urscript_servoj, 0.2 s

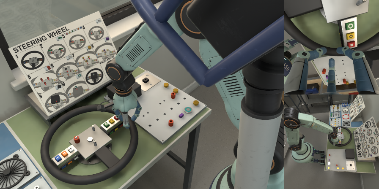R joints -8 18 114 -2 39 58, 417 61 89, 0 0 -100, 66 -75 0, 32, tips 0 -24 146, 21 12 147, -21 12 146. Torso joints 255. Base. Camera -85 494 823, 51 -53 -68, -75 -66 -5
servoj([-0.1410, 0.3087, 1.9877, -0.0354, 0.6887, 1.0183])
rq_move(198)
set_thumb([0.000, -0.024, 0.146])
set_index([0.021, 0.012, 0.147])
set_middle([-0.021, 0.012, 0.146])
set_torso([0.255])
set_base([0.000, 0.000, 0.0000])

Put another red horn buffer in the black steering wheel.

servoj([-0.0602, 0.2546, 2.0821, -0.0163, 0.6468, 0.9766])
set_middle([-0.022, 0.012, 0.146])
